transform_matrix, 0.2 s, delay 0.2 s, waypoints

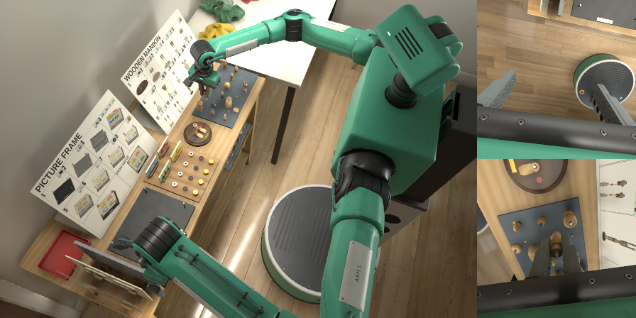R 666 -135 129, -1 0 -100, 100 -5 -1, 16. L 436 564 365, 0 0 -100, 0 -100 0, 110. Base. Camera 245 717 1252, 15 -48 -86, -93 -36 4
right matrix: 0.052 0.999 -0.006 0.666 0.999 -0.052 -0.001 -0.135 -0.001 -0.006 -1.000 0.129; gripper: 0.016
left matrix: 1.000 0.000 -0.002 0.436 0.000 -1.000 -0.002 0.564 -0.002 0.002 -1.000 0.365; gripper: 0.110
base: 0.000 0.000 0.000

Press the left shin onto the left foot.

right matrix: 0.049 0.999 0.006 0.656 0.999 -0.049 0.002 -0.050 0.002 0.006 -1.000 0.107; gripper: 0.000
left matrix: 1.000 0.001 -0.001 0.436 0.001 -1.000 -0.001 0.564 -0.001 0.001 -1.000 0.366
